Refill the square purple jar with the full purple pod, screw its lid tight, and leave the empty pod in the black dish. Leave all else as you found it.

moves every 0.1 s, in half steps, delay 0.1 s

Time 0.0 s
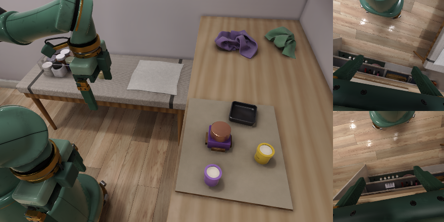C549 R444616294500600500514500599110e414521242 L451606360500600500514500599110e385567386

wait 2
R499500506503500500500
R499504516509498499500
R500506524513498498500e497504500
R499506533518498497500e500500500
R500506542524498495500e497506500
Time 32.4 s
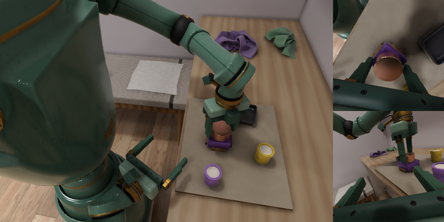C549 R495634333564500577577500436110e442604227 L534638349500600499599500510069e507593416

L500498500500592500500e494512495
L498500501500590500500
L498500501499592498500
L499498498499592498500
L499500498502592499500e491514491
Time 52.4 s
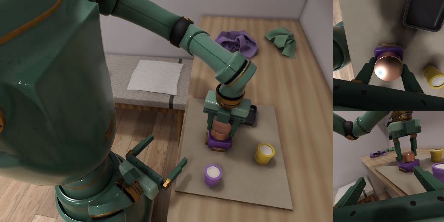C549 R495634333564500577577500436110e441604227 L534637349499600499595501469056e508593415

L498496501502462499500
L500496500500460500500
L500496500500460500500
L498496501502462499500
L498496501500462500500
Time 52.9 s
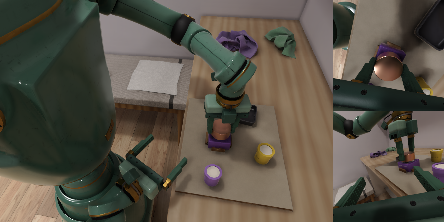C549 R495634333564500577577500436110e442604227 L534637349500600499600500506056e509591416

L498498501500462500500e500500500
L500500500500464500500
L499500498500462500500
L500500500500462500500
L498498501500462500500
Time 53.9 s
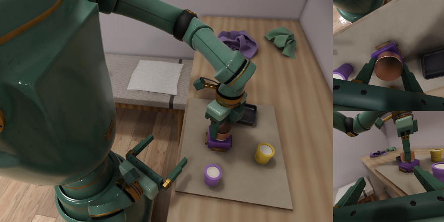C549 R495634333564500577577500436110e442604227 L534636349500600500570500571056e510588417

L498500501500478500500
hold
hold
L500490500
L500484500
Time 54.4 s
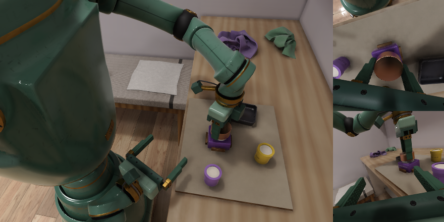C549 R495634333564500577577500436110e442604227 L534636349501600500563500578056e511588417

hold
L498496501
hold
hold
L500484500500498500500
L500472500500494500500
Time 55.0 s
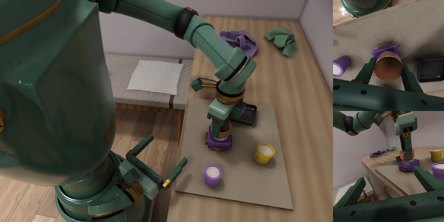C549 R495634333564500577577500436110e442604227 L534634349500600500563500578056e511586417

L496466508500488500500
L494466519500482500500
L492474533500478503500
L491484543500476503500
L489494550500478500500e487496547
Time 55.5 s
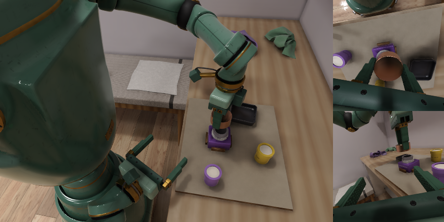C549 R495634333564500577577500436110e442604227 L533626354500600499550500587056e512580425

L489502550500478500500
L486508549501476502500
L487512547501478502500
L488518545500478500500
L489522543500478500500
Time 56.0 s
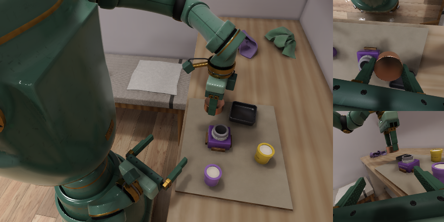C549 R495633333564500577577500436110e442604227 L530628367500600499530500595056e507580437

L490530537500478500500
L491538529500478500500
L493542522500478500500
L495540513500480500500
L496536505500484500500e483524500
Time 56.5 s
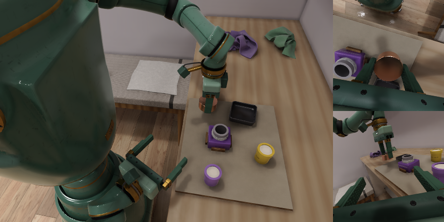C549 R495634333564500577577500436110e442604227 L528638376500600499510501600056e501584443

L498534501500490500500
L498526501
L498518501
L500510500
hold
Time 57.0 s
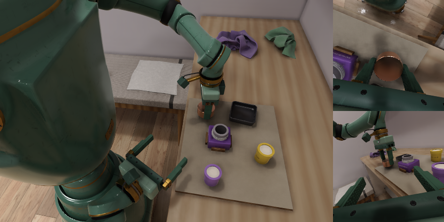C549 R495634333564500577577500436110e442604227 L527645376500600499504501600056e498588443

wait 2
L500500500
L500502500
L497504500
L498504501
hold
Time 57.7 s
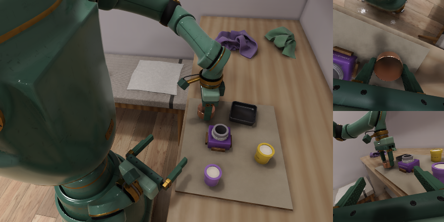C549 R495634333564500577577500436110e442604227 L527646376500600499504501600056e498589442

L500502500
L500502500
L499502498
L497502500
L498502501
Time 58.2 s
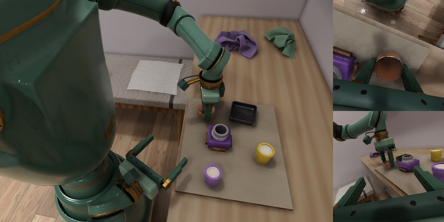C549 R495634333564500577577500436110e442604227 L527647376500600499504501600056e498589442

L500502500
L500502500500498500500
hold
L498502501
L500502500
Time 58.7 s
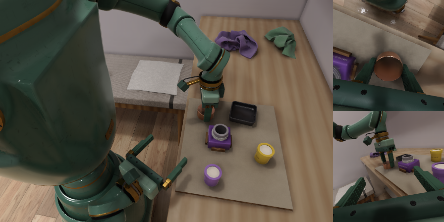C549 R495634333564500577577500436110e442604227 L527648376500600499503501600056e498590442

L500502500
L500498500
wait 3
L500500500
hold
L500500500500500500516
hold
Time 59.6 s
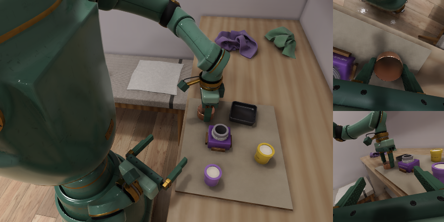C549 R495633333564500577577500436110e442604227 L527648376500600500503500600056e498590442

hold
hold
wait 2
L500490500
L500480500
L498472501
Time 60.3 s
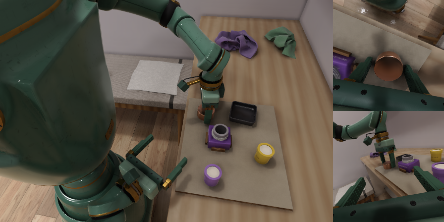C549 R495634333564500577577500436110e442604227 L528646376500600499503501600072e498589443

L500466503
L501458502500494500500
L500452497500486500500
L502454489500482500500
L505458479500482500497
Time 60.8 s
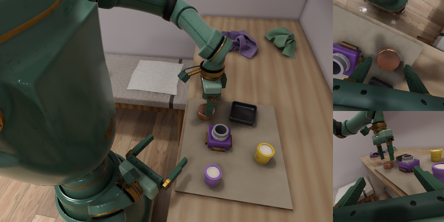C549 R495633333564500577577500436110e442604227 L528636376501600499496501600072e502582443

L507466468501482502500
L507474458501480502500
L510480451500480500500
L510486451500480500500
L511492450500480500500
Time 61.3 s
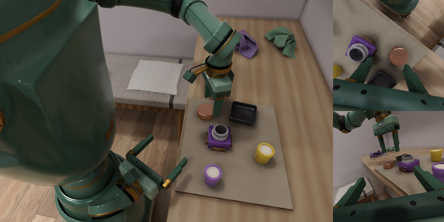C549 R495634333564500577577500436110e442604227 L530628366500600500478500597069e510578433

L513498449499482498497e518504453
L512502452499482498500e513508453
L510504456500482500500
L508510463500484500500
L505514469499486498500
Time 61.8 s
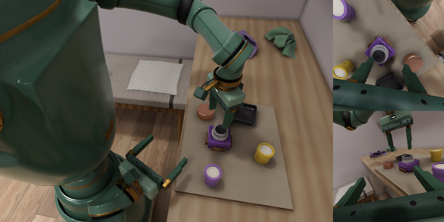C549 R495634333564500577577500436110e442604228 L533629353500600500461500592066e514579421

L503518480497490500500
L500518490498494501500
L500512497500498500500
hold
hold
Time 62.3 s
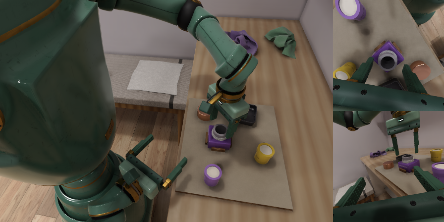C549 R495634333564500577577500436110e442604228 L534633349500600500455500589066e514581418

L498498501
L498500501500500500497
L500504500
L500510500500500500496
L500516500
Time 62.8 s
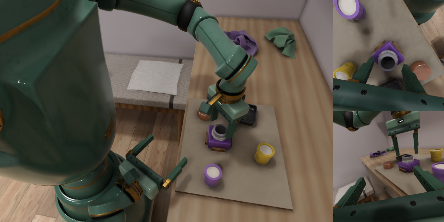C549 R495634333564500577577500436110e442604228 L534634349500600500455500589059e513581418

L500518500
L500514500
L500510500
hold
L500500500499500498497
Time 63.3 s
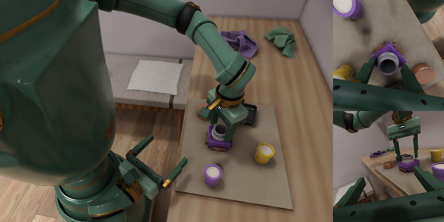C549 R495634333564500577577500436110e442604228 L534638349500600500455500589059e512584418

hold
L500500500500500500500
hold
hold
hold
L498498501500500500460
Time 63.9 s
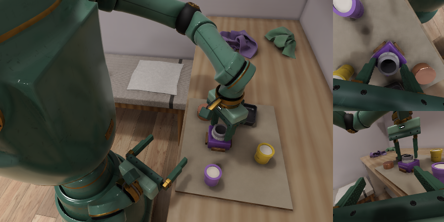C549 R495634333564500577577500436110e442604228 L535638349500600500455500589056e512584418

L498498501500500500460
L500498500500500500460
L500500500500500500490
L500500500500500500490
L498500501500500500490
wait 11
L497498500
L497496500
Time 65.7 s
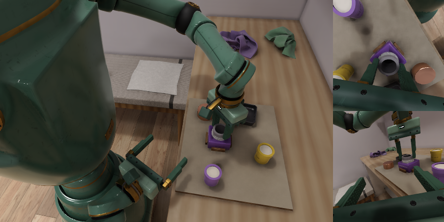C549 R495634333564500577577500436110e442604228 L534637349500600500455500589044e512584418

L500494500
L501492502
L500492500
hold
hold
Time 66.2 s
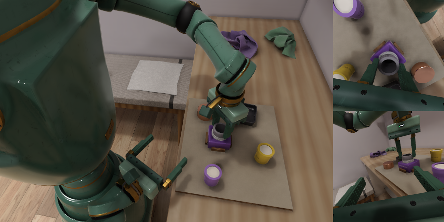C549 R495633333564500577577500436110e442604228 L534636349500600500455500589044e513583418

hold
L500492500
L501486502
L498482501
L498478501
L500476500
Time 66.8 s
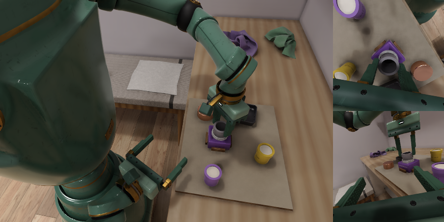C549 R495634333564500577577500436110e442604228 L534633349500600500455501589044e514580419

L500476500
L498478501
L498478501e503494500
L500484500
L500490500
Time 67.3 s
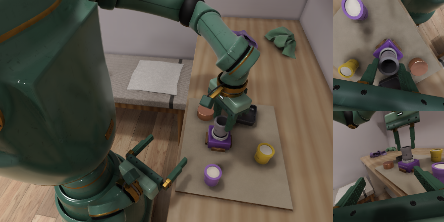C549 R495634333564500577577500436110e442604227 L534627349500600499455501589044e515578419

L500494500
hold
hold
L503494505
L510488510
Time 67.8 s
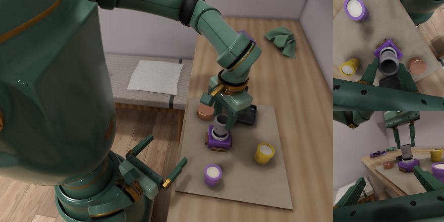C549 R495634333564500577577500436110e442604227 L535626349500600500455500589044e515577419

L517488517
L523492525
L530496532
L534500537
L535504539
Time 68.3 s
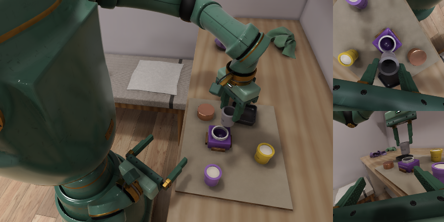C549 R495634333564500577577500436110e442604227 L542624357500600500455500589044e514575424

L537504538
L537506538
L535508539
L534512537
L533516536
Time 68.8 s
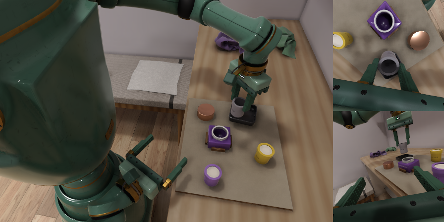C549 R495633333564500577577500436110e442604227 L552627367500600500455500589044e513576428

L530520535
L527526530
L518532519e490524497
L509534506
L503528500
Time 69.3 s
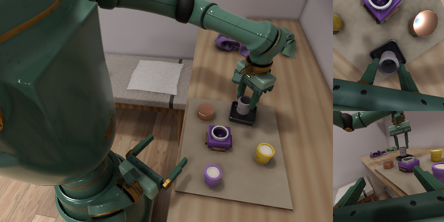C549 R495634333564500577577500436110e442604227 L558635373500600500455500589044e511581428

L500520500
L500512500
hold
hold
hold
hold
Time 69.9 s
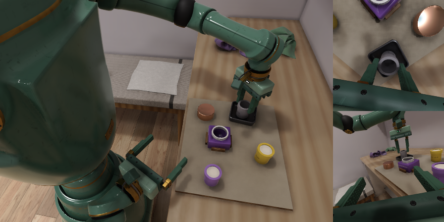C549 R495634333564500577577500436110e442604228 L558638373500600500455500589044e510582428

hold
L497500500
L497502500
L498504501
L500504500
hold
L500498500
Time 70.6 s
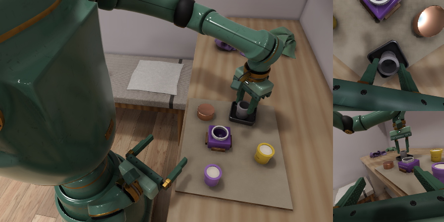C549 R495634333564500577577500436110e442604228 L558638373500600500455500589044e510582428

hold
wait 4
L500500500500500500522
hold
hold
hold
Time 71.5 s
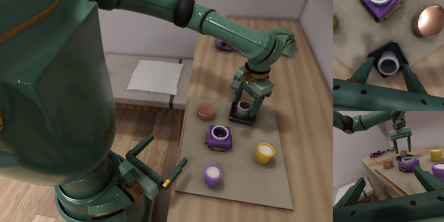C549 R495634333564500577577500436110e442604228 L558638373500600500455500589066e510582428

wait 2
L497486500
L496474498
L493468490
L487468482
L477472465
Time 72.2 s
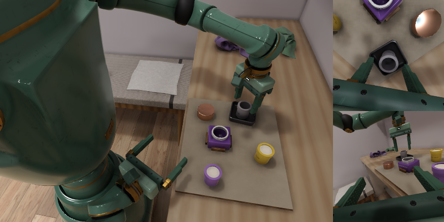C549 R495633333564500577577500436110e442604228 L557633372500600500455501589066e511579428

L470478450
L464486440
L462490436
L461494435
L462496434
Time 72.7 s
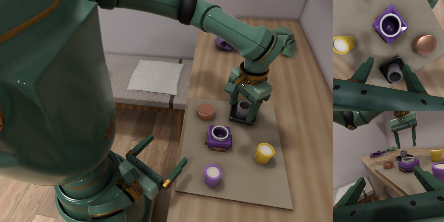C549 R495634333564500577577500436110e442604228 L548629357500600500455500589066e515578420

L462496434
L461496435e506504454
L461498435e504506450
L460500433e504504448
L461502435e502504447
